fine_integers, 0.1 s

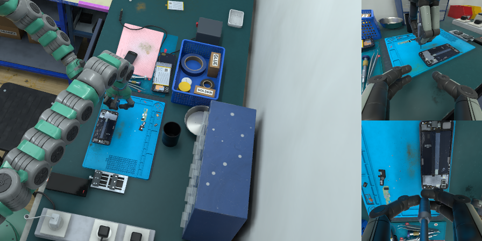R 684 182 61, 0 0 -100, -90 43 0, 0, tips 0 -10 130, 12 6 131, -12 9 131. L 611 279 51, 47 -72 -52, -84 -54 0, 40, tips 0 29 145, 12 -28 146, -12 -28 147. Camera 455 -762 1531, 26 48 -84, 95 -29 13
68447,18194,6058,-16763,26565,4,26,0,-951,12958,1151,622,13103,-1151,949,13100,61089,27934,5124,20968,-11452,11889,3980,0,2899,14515,1151,-2793,14648,-1151,-2788,14660

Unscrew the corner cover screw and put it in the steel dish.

68444,18196,6066,-16767,26564,5,0,0,-767,12731,1151,407,12961,-1151,581,12876,61088,27943,5125,20968,-11453,11890,3998,0,2910,14512,1151,-2805,14642,-1152,-2799,14654
